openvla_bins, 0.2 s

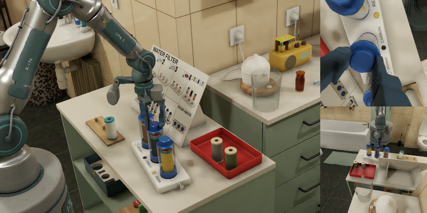R -39 59 1650, 10 86 50, -98 0 20, 37. Base. Camera 1838, -10 -86 -50

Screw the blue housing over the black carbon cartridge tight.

128 128 129 130 144 137 77 128 128 128
